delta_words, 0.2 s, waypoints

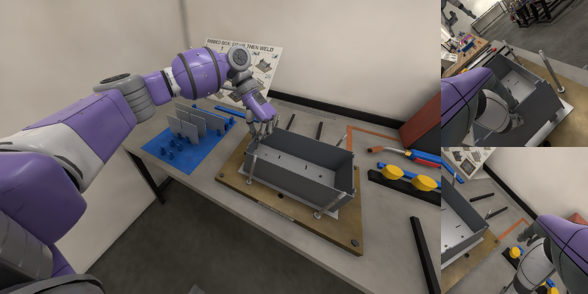R 415 181 119, 0 100 0, 24 0 97, 72, tips 15 -12 123, 16 105 124, 6 44 74, -10 40 66. L 114 320 360, 6 100 -7, -69 9 72, 0, tips 16 -41 124, 21 -54 126, 4 -51 125, -12 -47 121. Base. Camera 432, 0 71 70, 100 0 0

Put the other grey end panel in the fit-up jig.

R near 1 close 1t500501500i500500500m500500500r500500500 L down 4t500467482i498526486m501508496r500504498
